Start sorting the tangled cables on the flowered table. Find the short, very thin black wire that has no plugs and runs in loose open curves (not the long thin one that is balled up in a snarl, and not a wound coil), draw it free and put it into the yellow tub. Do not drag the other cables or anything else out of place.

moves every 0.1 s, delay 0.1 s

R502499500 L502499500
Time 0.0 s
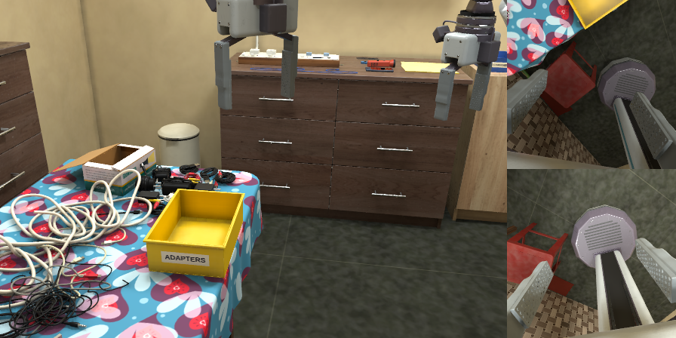C524 R597564463500600500582500557104e635470506 L500546419500600500582500557104e533460367

R502501500 L502500500
R501505500e499506500 L501504500e499506502
R501511499e499513500 L501510500e499512502
R501517499e500519500 L501517499e500518502
R502522500e499523500 L502521500e499522502
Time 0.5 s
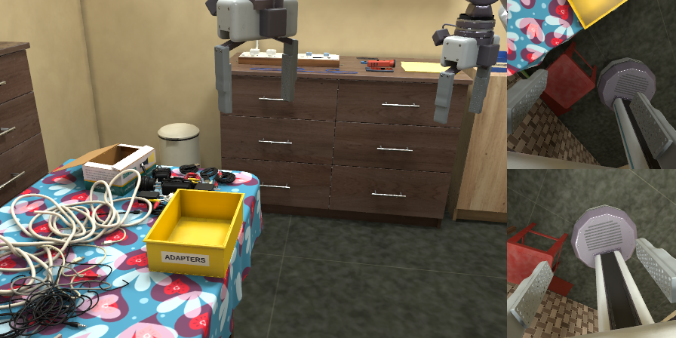C524 R597567463500600500582500557104e634475506 L500549419500600500582500557104e533464368

R502526500e498526501 L502526500e497525501
R502527500e497527501 L502527500e496526501
R501525499e498526500 L501525499e498525501
R501524499e499525500 L501523499e499524502
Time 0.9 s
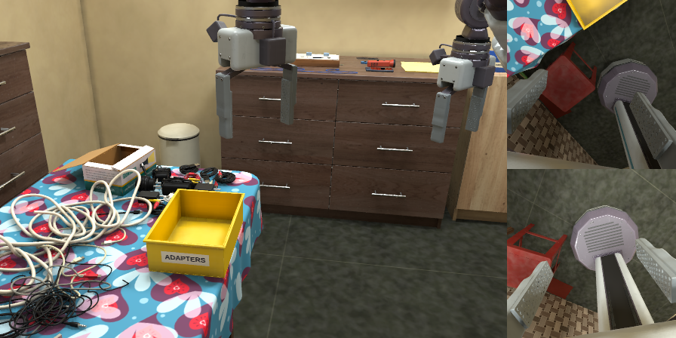C524 R597578463500600500582500557104e634485506 L500560419500600500582500558104e532474367

R501523499e499524500 L502522499e499523502
R502523500e499524501 L502522500e498523502
R502521500e500522500 L502520500e499522502
R501521500e500522500 L501521500e499523502
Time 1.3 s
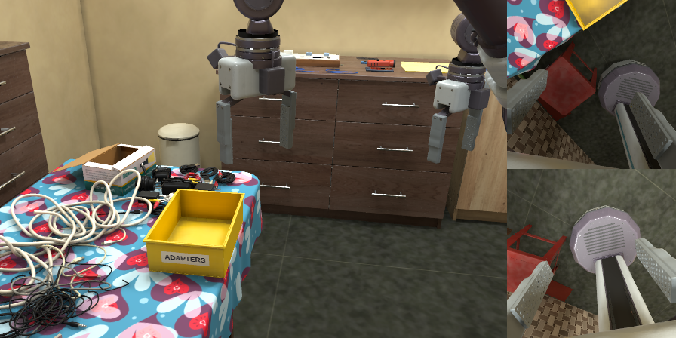C524 R597588463500600500582500557104e633494506 L500569419500600500582500557104e532483367

R501522500e500523500 L502522500e499524502
R501522500e499524500 L502522499e499524502
R502522500e499524501 L502522499e499523502
R502520500e500522500 L501520500e500522502
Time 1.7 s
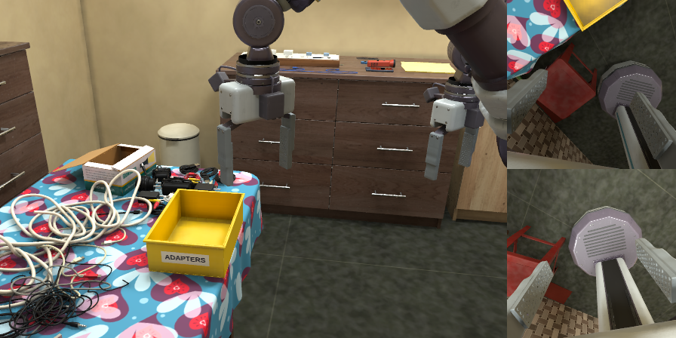C524 R597596463500600500582500557104e634503506 L500578419500600500582500557104e532493367

R502521499e500523500 L501520500e499522502
R501521499e499523500 L501520500e499522502
R501521500e499523500 L501520500e499522502
R501521500e500522500 L501521500e499523502
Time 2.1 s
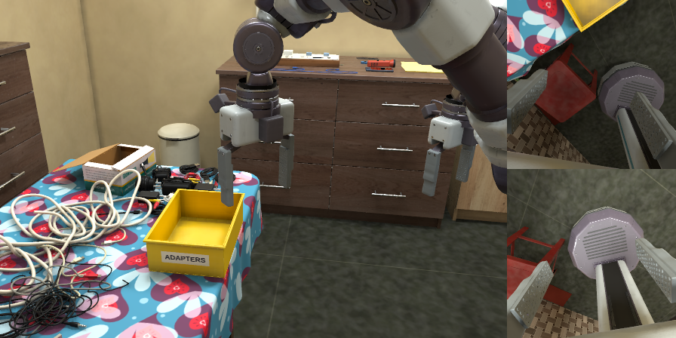C524 R597605463500600500582500557104e634512506 L500587419500600500582500557104e532501367

R501521500e500522500 L502520500e500522502
R501518499e501521499 L502518500e501521502
R501513500e502516499 L501512499e502517502
R502506500e502509500 L501506499
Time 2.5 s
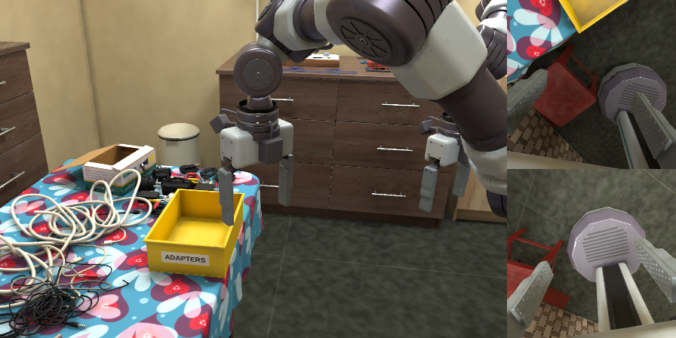C524 R597613463500600500582500557104e634520506 L500595419501600500582500557104e532510368

hold
hold
hold
hold
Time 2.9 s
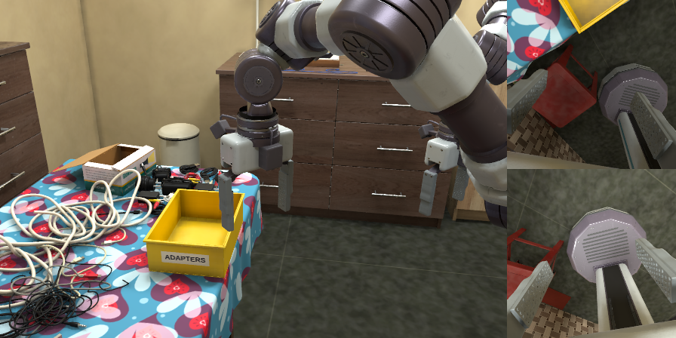C524 R597614463500600500582500557104e635520506 L500596419500600500582500557104e533510368

hold
L499499500
L496499501501500501500
L491500502501499501500
L486501503501498501500
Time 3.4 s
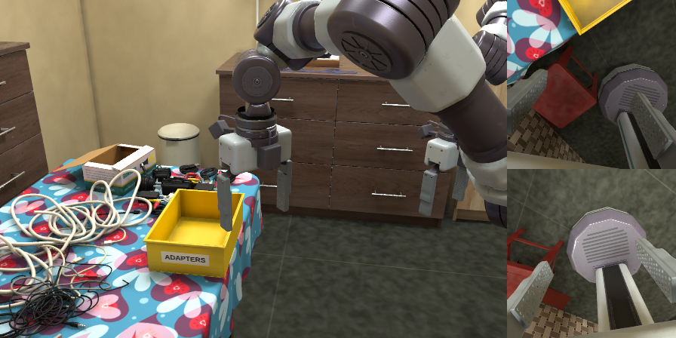C524 R597614463500600500582500557104e635520506 L498596420500600501582500558104e532511368

L480501503502498502500
L476501503502498503500
L473501504502497503500
L470501506503497503500
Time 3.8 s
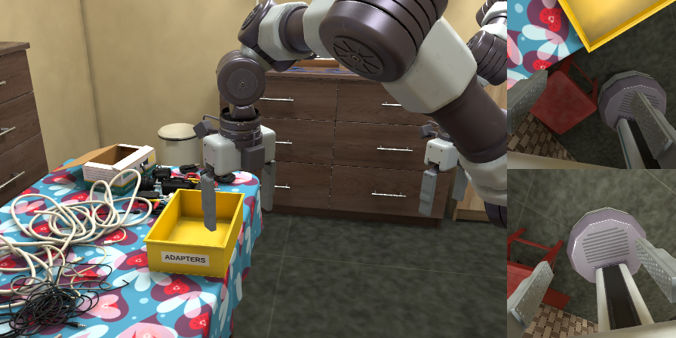C524 R597614463500600500582500557104e635520506 L490597421498600503580500560104e530512372

R501500500 L467502506503497503500
L465502506503497503500
L462502506504496504500
L461502507504496504500
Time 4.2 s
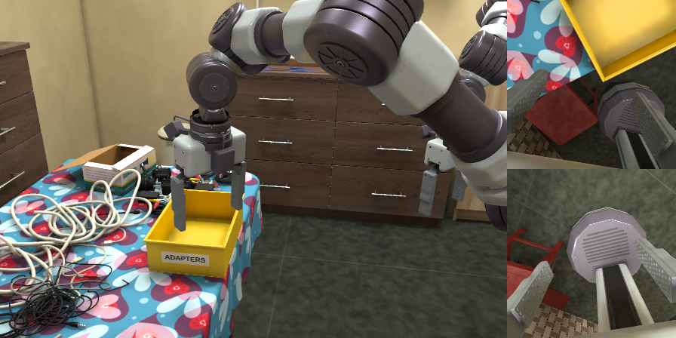C524 R597614463500600500582500557104e634520506 L476598424494600507577500563104e526515377

L461502507504496504500
L461502508504496504500
L462502508504497504500
L464501507503497504500
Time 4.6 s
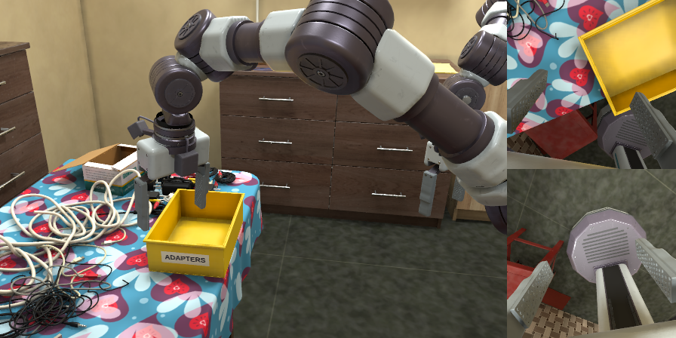C524 R597614463500600500582500557104e634520506 L460599427490599512574500568104e521520385

L466501506503497504500
L467501506503497504500
L471501506503497503500
L474501505503497503500
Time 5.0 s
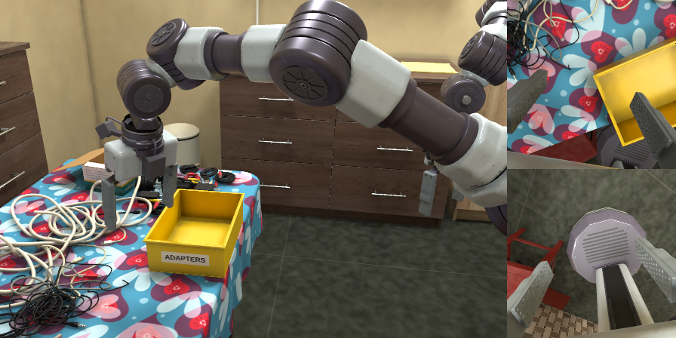C524 R597614463500600500582500557104e634520506 L445600429485598515571500570104e517526394

L478500504503497503500
L482500503
L488499502501499502500
L493499501
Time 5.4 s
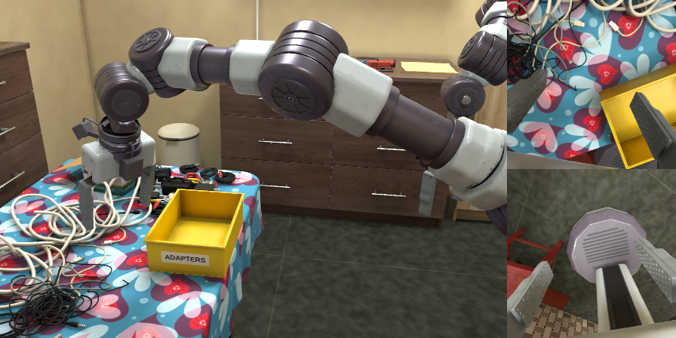C524 R597614463500600500582500557104e635520506 L437601431482597517569500573104e515532400

L497499501
L500499500
hold
hold
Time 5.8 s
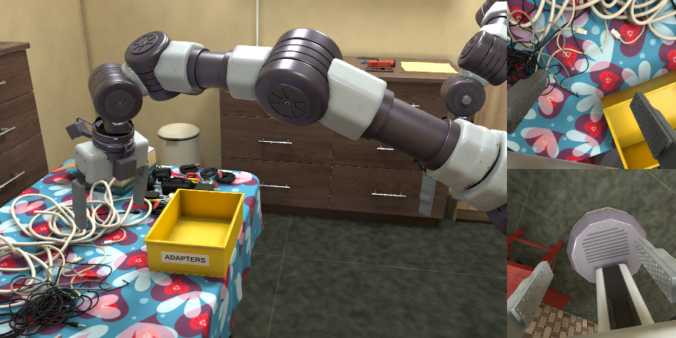C524 R597614463500600500582500557104e635520506 L435601432481597518568500573104e515533401

hold
hold
L503498499
L504498498
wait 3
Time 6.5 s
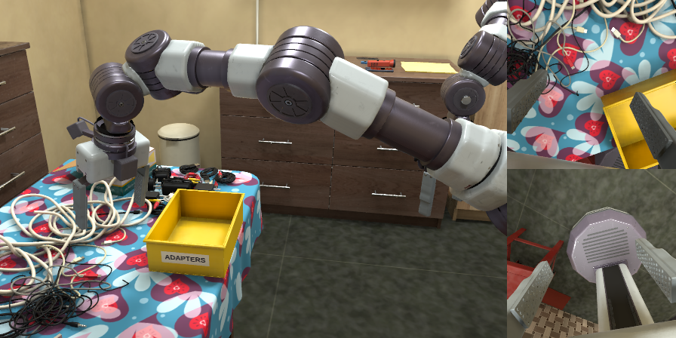C524 R597614463500600500582500557104e635520506 L435601431481597518568500573104e515532400

L502499500500499500500
L502500499500497500494
L502502498500494499500
L503505497500492498490
L503507496500490498500
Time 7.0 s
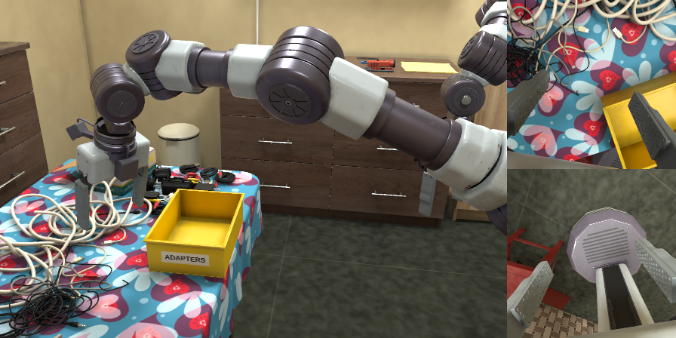C524 R597614463500600500582500557104e635520506 L435601431481597516564500577097e514533401

L503507495500488498491
L503508494500486497500
L504509494499485497488
L504511494499483497500
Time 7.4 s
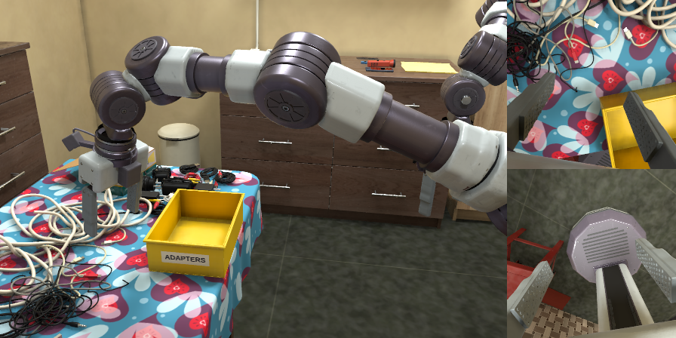C524 R597614463500600500582500557104e635520506 L436605429482598513550497587083e514535402

L504511494499482497486
L504511493499482496500
L505511493500481496485
L505512493499481497500
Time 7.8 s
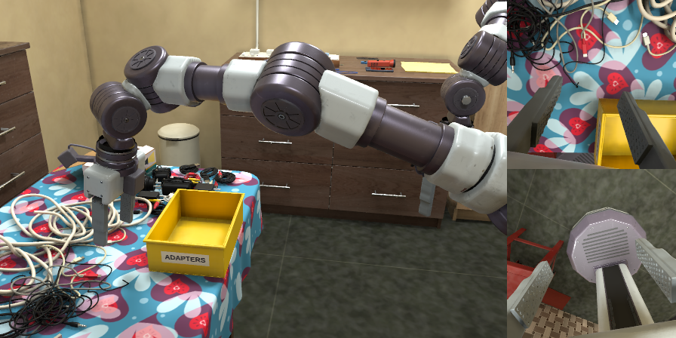C524 R597614463500600500582500557104e635520506 L437610426485599507527497596064e512539405

L505513493499481497486
L505512493499481496500
L506512493500481496488
L505511494500483497500e498513508
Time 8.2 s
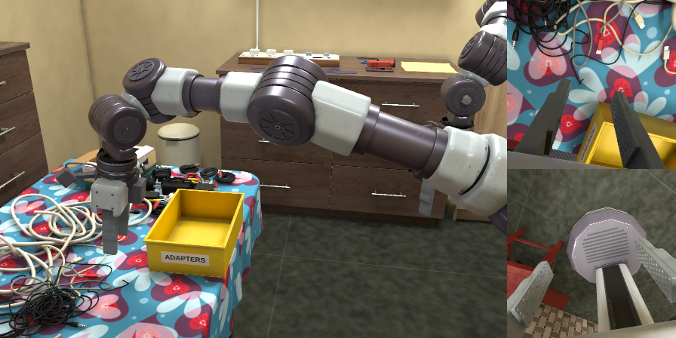C524 R597614463500600500582500557104e634520506 L438615424488599503500497600046e511545408

L505510494499484497490e498511506
L505508494499485497500
L504508496499486497494
L504506496500489498500
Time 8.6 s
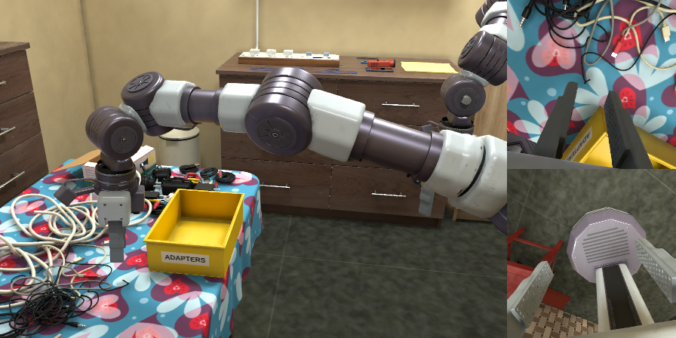C524 R597614463500600500582500557104e635520506 L439620421492600500478499598031e511549411

L504506496500491499500e499506501
L504503496500493499500e500502500
L503501498500496499500e500502501
Le500504503
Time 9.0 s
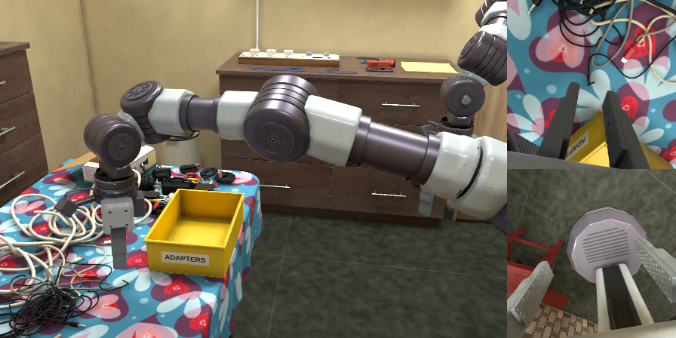C524 R597614463500600500582500557104e635520506 L440622420495600498467500594029e510550410

hold
L502499499
hold
hold
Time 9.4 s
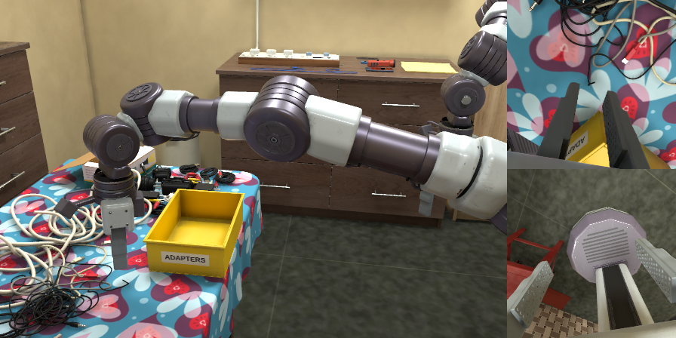C524 R597614463500600500582500557104e635520506 L440622420495600499466500594029e510550410

L503500500
L504502499
L505503499
L504504499
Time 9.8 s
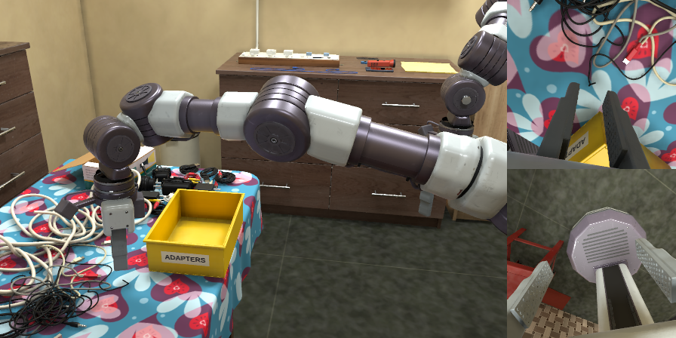C524 R597614463500600500582500557104e635520506 L440623420495600499466500594029e510549409

L503505500
L502506499
L502505499
L502505499
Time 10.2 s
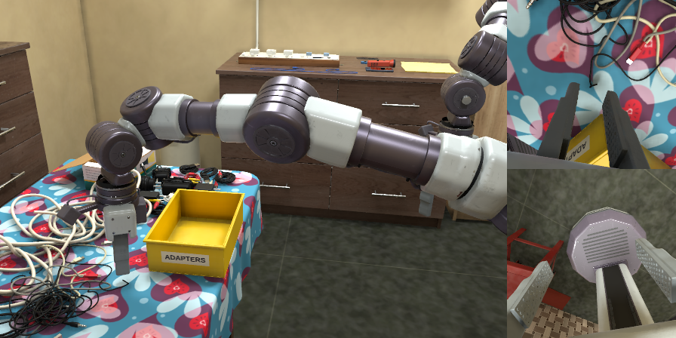C524 R597614463500600500582500557104e635520506 L440625420495600499466500594029e510550409

L502505500
L502505500e499502499
L502504500
L502503499
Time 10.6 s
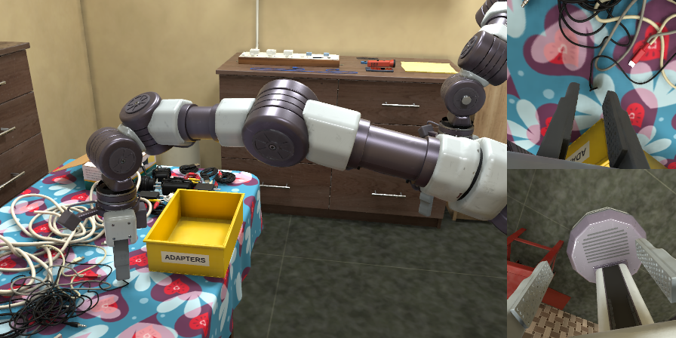C524 R597614463500600500582500557104e634520506 L440628420495600499466500594029e510550408

L502503500
L502503500
L502502500
L502501499
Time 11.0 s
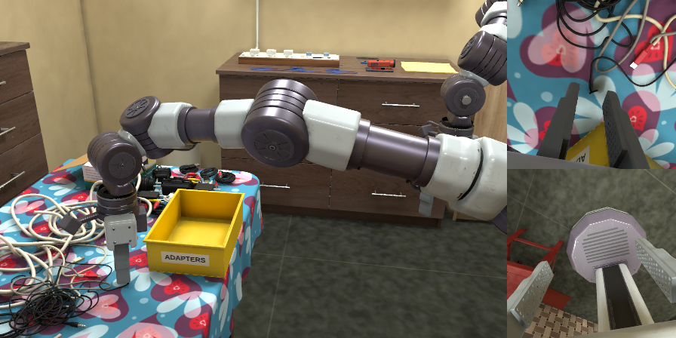C524 R597614463500600500582500557104e634520506 L440630420495600499466500594029e509551408

L502501499
hold
L502501500e500501500
hold
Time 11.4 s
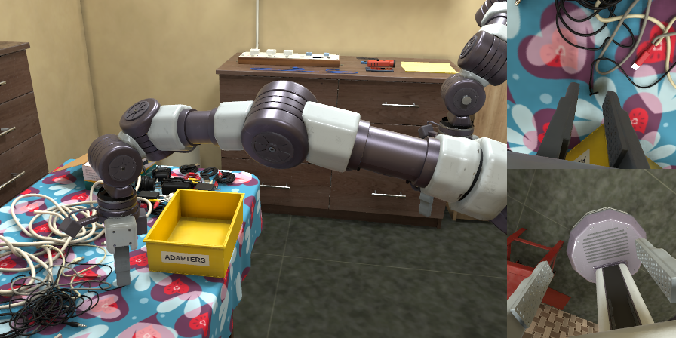C524 R597614463500600500582500557104e634520506 L440630420495600499466500594029e509551407

L502500500
L502500500
L502501500
L502501499
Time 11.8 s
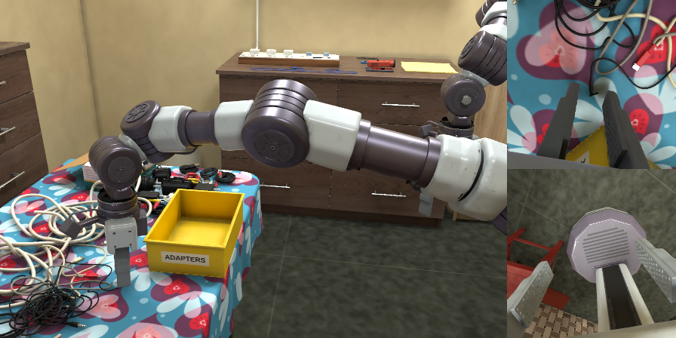C524 R597614463500600500582500557104e635520506 L440631420495600499466500594029e509551407

L502501499
hold
L502500499
L502500499
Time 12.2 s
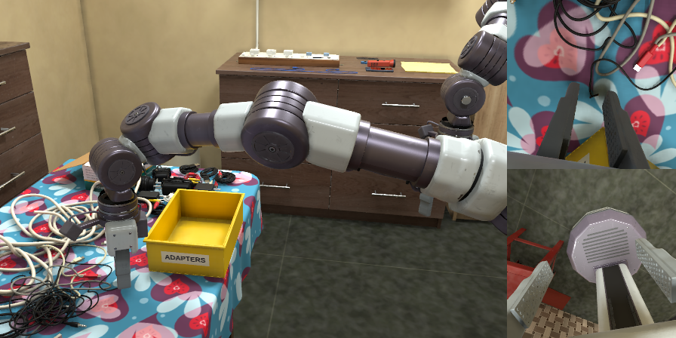C524 R597614463500600500582500557104e635520506 L440632420495600499466500594029e509551407

L502501499
L502501500
hold
hold
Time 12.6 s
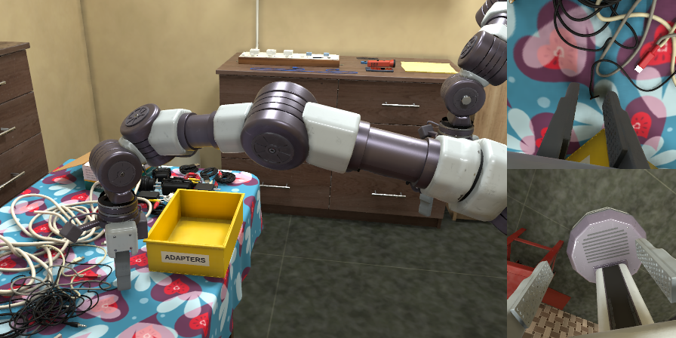C524 R597614463500600500582500557104e635520506 L440633420495600499466500594029e509552407

hold
L502499499500499500484
L502500499
L502502499500500501500
L502502500
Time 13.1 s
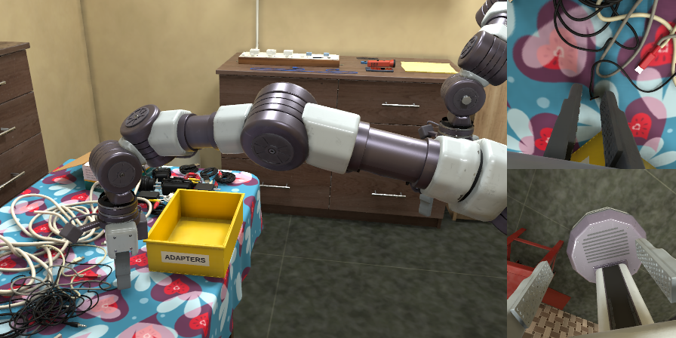C524 R597614463500600500582500557104e635521506 L440633420495600499465500594015e509552407

L502501499
L503501499
L503502499
hold
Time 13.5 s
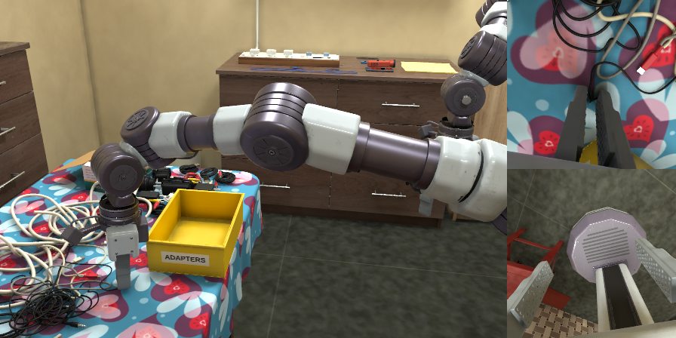C524 R597614463500600500582500557104e635520506 L440634420495600499466499594013e509552406

L502501500
L502501500
hold
hold
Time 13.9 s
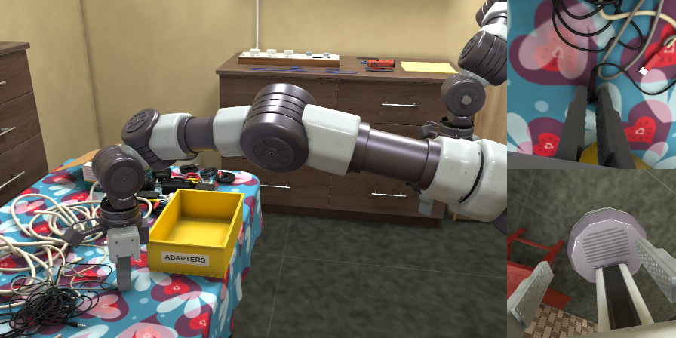C524 R597614463500600500582500557104e635520506 L441635420494600499466499594013e509552406

hold
hold
L502499500500500500488
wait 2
L502499499
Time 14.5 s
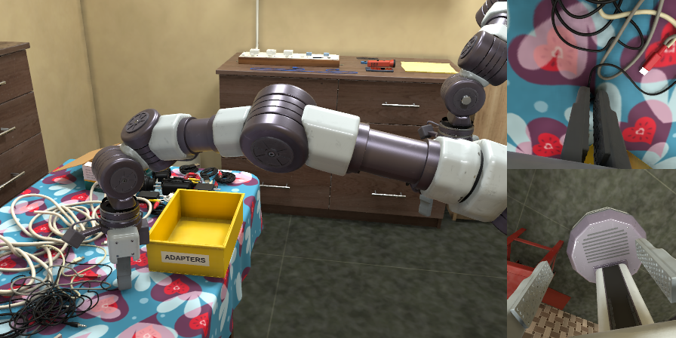C524 R597614463500600500582500557104e635521506 L441635420495600499466500594001e509552406

hold
hold
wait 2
L502498500
L503496499
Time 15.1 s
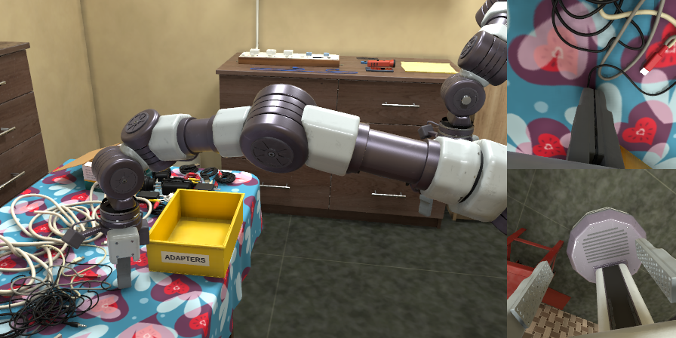C524 R597614463500600500582500557104e635520506 L441635420495600499466499594000e509552406

L503494499500501500500
L503492499
L504490499500502501500
L504489499
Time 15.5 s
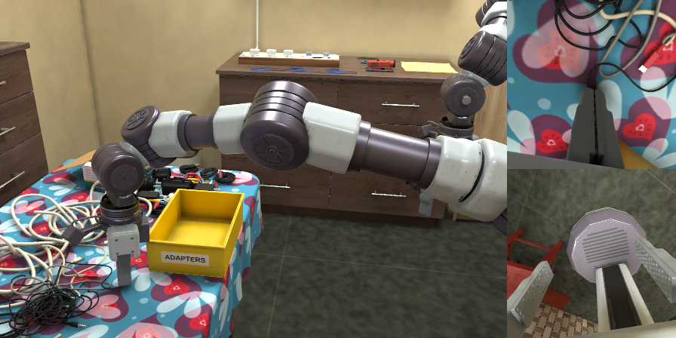C524 R597614463500600500582500557104e635520506 L441633420494600499467499595000e509550405

L505487498499502501500
L505485498499502501500
L506485499499503501500
L506485499500503501500
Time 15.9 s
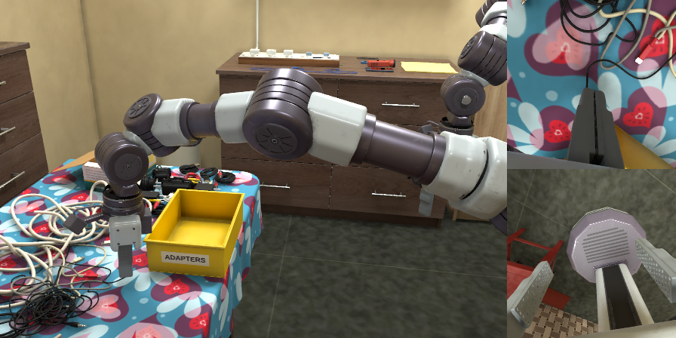C524 R597614463500600500582500557104e635521506 L442628419493600498470500595000e510545403

L506485499500503501500
L507485499500503501500
L507485499499503501500
L507486500499503501500
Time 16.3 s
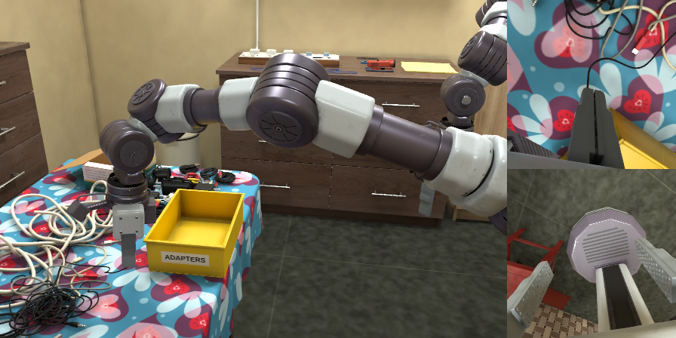C524 R597614463500600500582500557104e635521506 L444622419491600498474500597000e512539400

L508486501500504501500
L509487500500504501500
L510487500500504501500e501495493
L510487500500504501500
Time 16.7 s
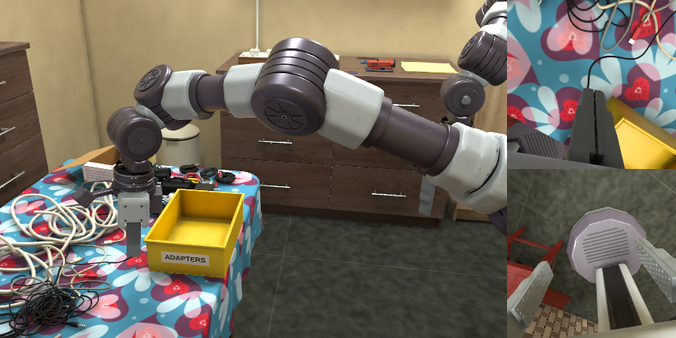C524 R597614463500600500582500557104e635520506 L447617419490599498480500598000e513535396

L510487501500504501500
L510487501499504501500
L511487502499505501500
L511487502500505501500
